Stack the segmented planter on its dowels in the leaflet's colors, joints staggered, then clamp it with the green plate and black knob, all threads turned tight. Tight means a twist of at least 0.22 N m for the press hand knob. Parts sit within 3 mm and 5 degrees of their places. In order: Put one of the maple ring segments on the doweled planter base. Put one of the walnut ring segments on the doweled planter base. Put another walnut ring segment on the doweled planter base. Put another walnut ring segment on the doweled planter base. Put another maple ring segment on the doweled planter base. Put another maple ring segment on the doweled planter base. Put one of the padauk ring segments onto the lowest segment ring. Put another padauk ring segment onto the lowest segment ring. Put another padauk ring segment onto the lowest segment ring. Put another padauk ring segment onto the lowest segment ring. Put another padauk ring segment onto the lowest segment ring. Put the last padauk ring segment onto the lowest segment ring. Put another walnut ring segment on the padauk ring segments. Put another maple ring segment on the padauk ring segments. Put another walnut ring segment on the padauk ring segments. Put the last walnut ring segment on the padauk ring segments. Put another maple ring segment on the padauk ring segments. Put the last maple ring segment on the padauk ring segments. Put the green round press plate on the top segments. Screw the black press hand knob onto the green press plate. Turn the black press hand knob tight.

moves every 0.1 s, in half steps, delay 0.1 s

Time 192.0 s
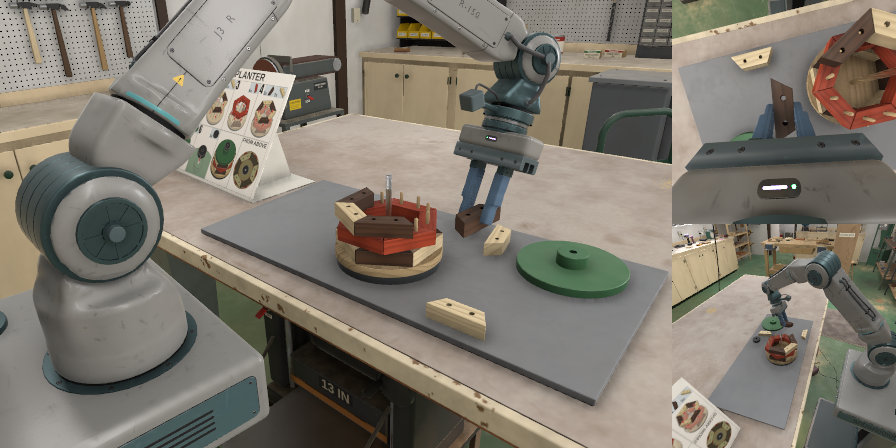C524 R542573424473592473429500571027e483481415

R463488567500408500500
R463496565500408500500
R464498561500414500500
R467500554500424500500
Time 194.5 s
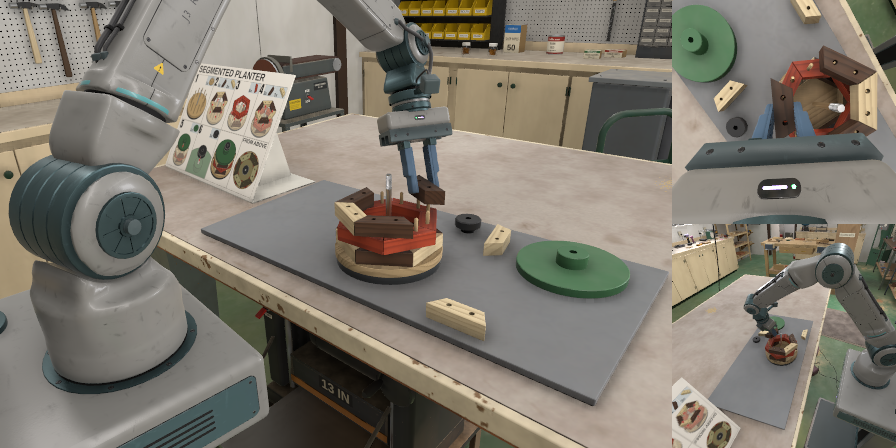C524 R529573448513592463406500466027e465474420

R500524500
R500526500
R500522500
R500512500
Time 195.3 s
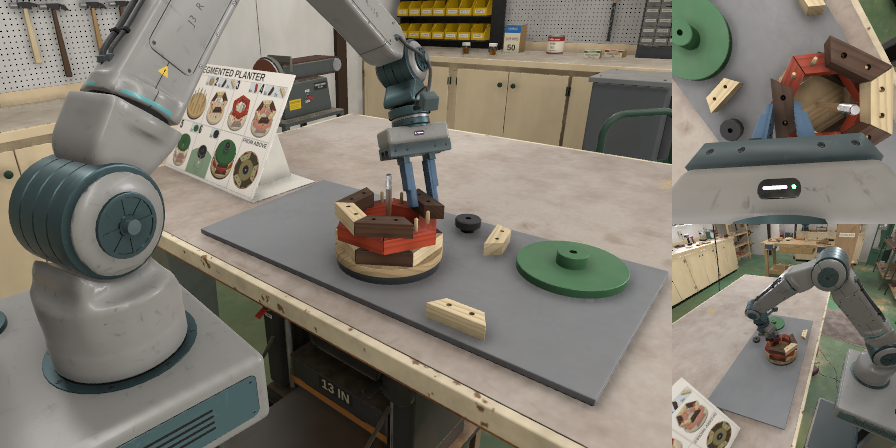C524 R529579448513592463406500466027e466476422

hold
hold
R500488498
R500468500
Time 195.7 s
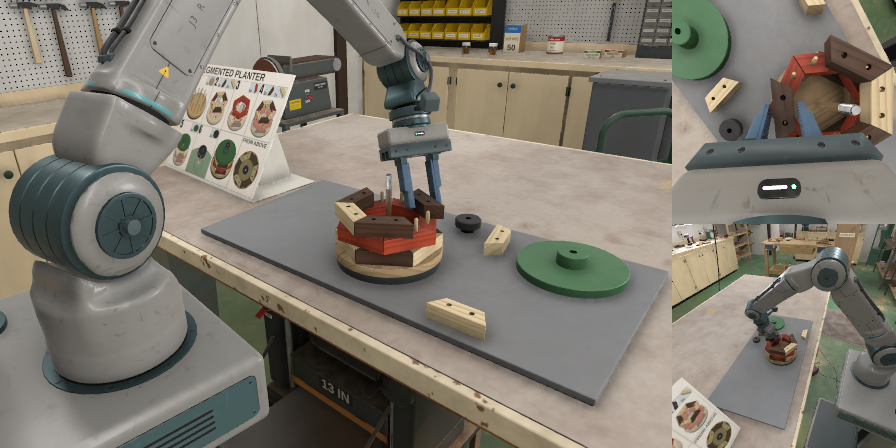C524 R529580448513592463406499466038e467476422

R508452500502504500500
R521446502502514500500
R543460501500534500500
R573484505498554500500
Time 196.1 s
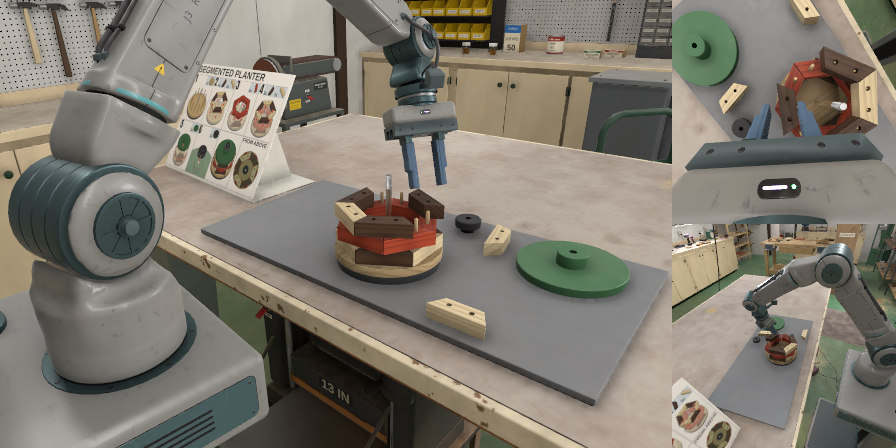C524 R532570448510592463404500473038e466474420

R595512506498572500504
R610534505500582500500
R603548505502578500504
R587560504500564500500
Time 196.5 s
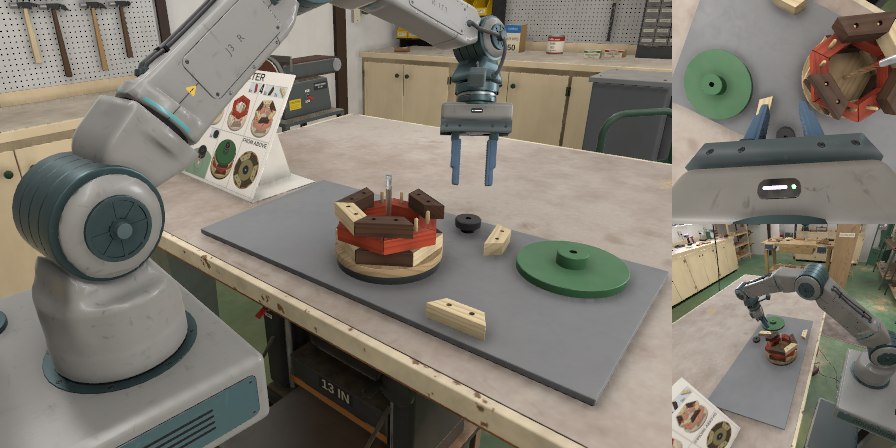C524 R551573449490592462403500525046e483490426

R558556502500544500500
R529544500500524500500
R510524500
R502514502
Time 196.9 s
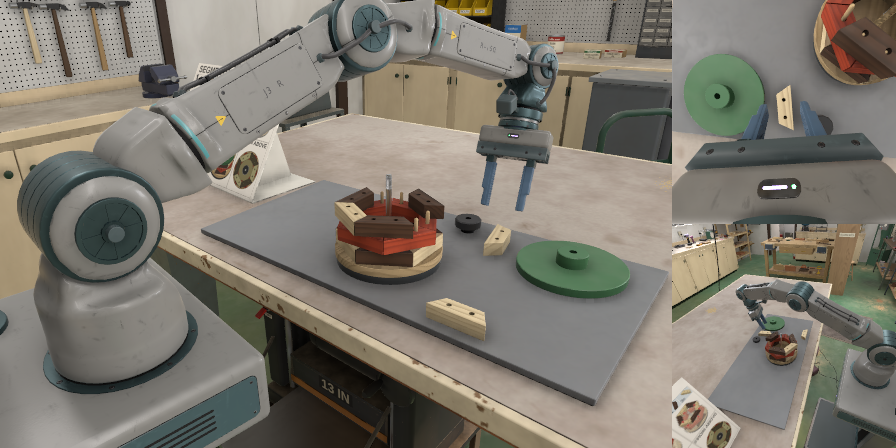C524 R562583449480592466414499550046e498511426

R502508502
hold
hold
hold
R498514500
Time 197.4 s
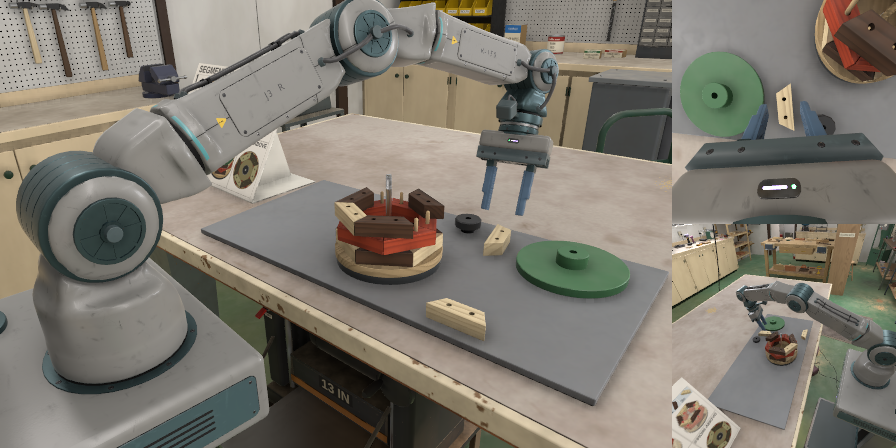C524 R562584450480592467414500550046e499513426

R498528502500500498500
R498544502
R500550500
R500548500
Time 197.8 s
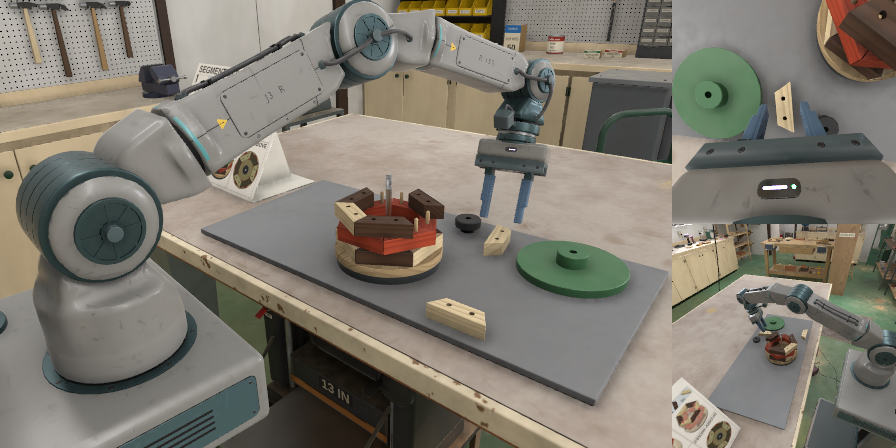C524 R562589450481592466414500550046e499514427

R500538500
R498526500
R500514500500500500472
hold
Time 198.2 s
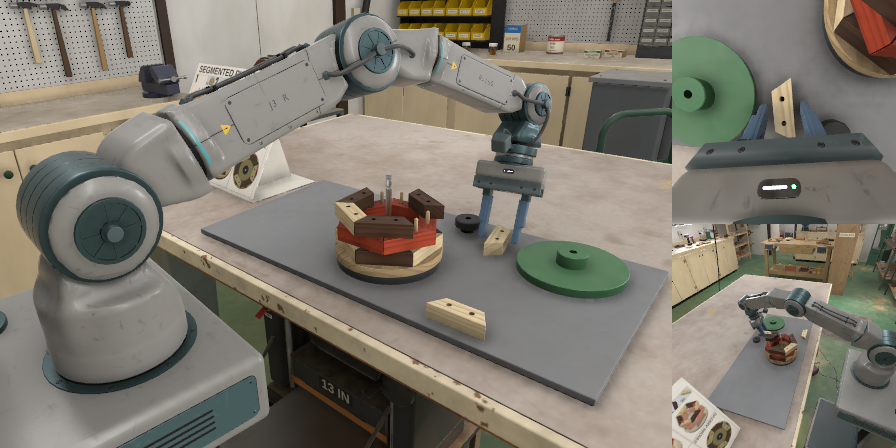C524 R562598450481592466414500550046e500518428

hold
hold
R500498500
R500486500
R500468500
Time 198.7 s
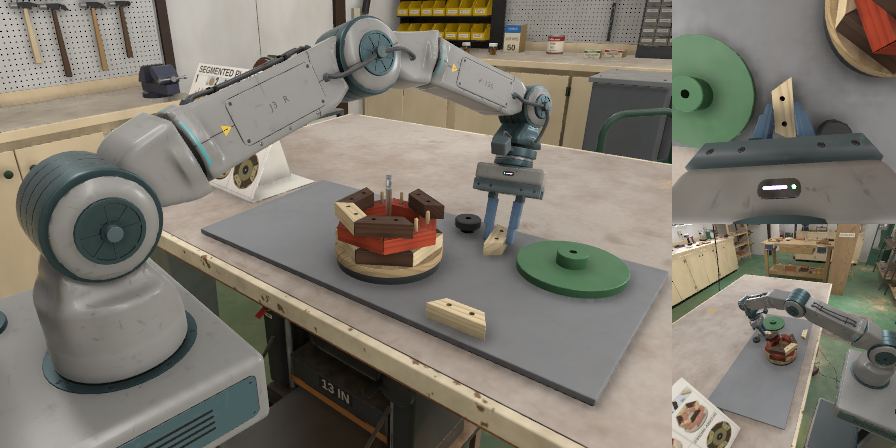C524 R562598450481592466414500550027e500518428

R496436501500502500500
R490410502500508500500e483458496
R469394507500524500500e472442496
R443394510500542500500
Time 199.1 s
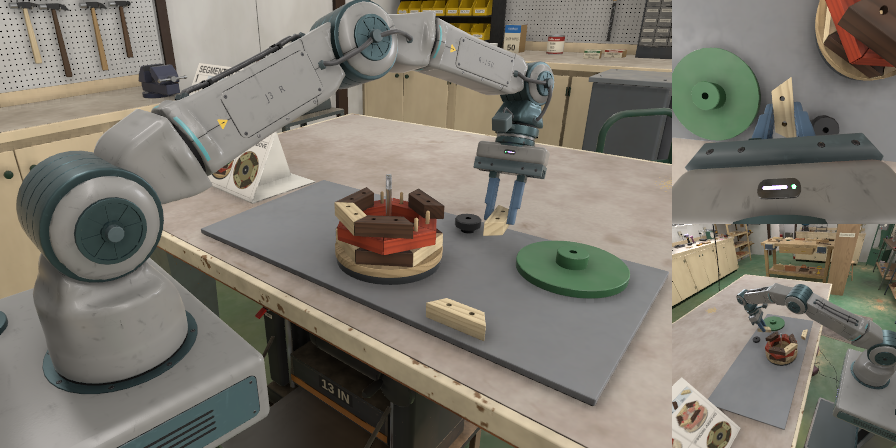C524 R561586450480592467415500552027e498512427

R413412514500564500500
R392436519498580500500
R382468523498588502500
R380492524498590502500
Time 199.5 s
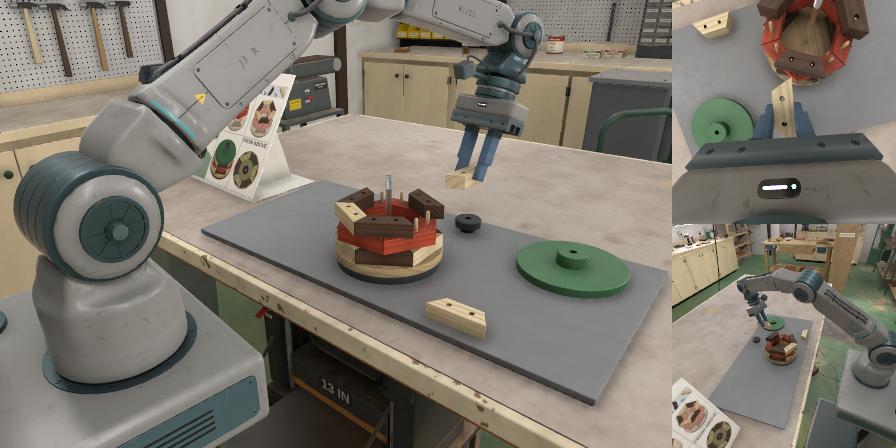C524 R545568453469593478444501583027e488494425

R388508520500586502500
R399512517500576500500
R427510512500556500500
R455508508500536500500
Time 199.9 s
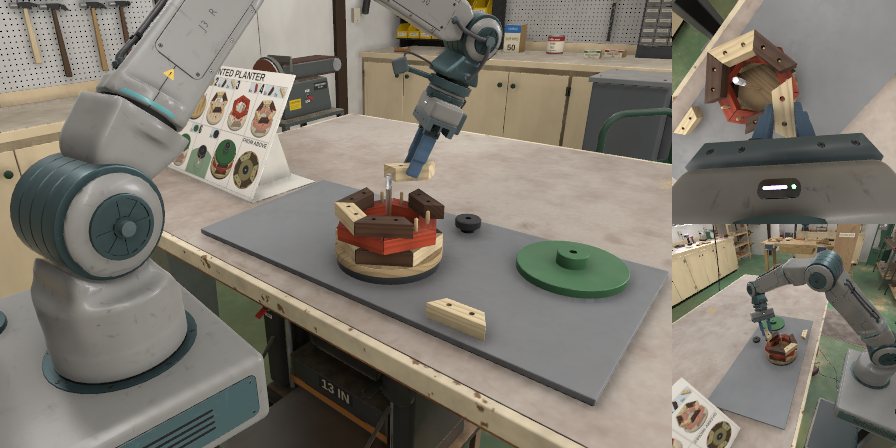C524 R521568458462592501502500600027e473478421

R482508504
R494510501
R500510500500500500500
R500506500
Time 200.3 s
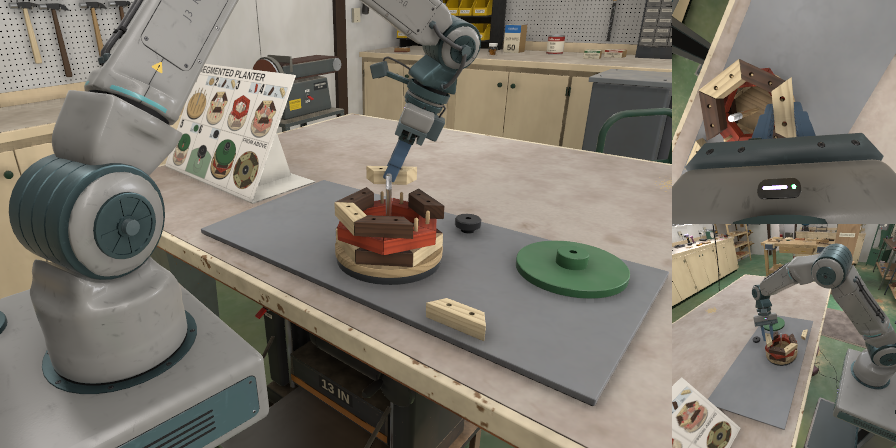C524 R515570459462592507518500598027e469475420

R500504500
hold
R500502500
hold
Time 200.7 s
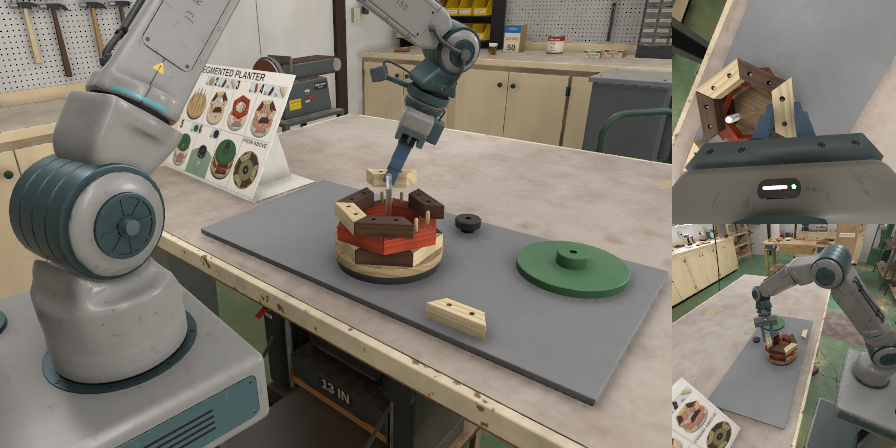C524 R515571460462592507518500598027e469475420

hold
R502500498
R503502495
R503504495e499506506
R501506496
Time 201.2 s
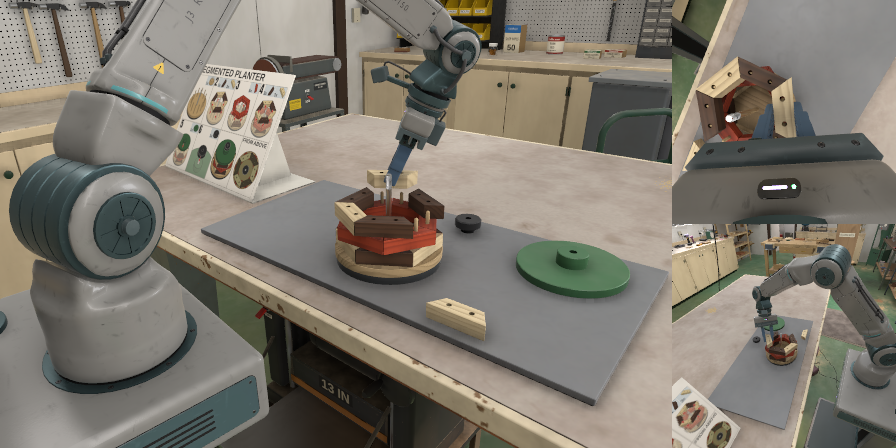C524 R516572459462592507518500598027e469476420

R500508498
R500512498
R500518500
R500520502
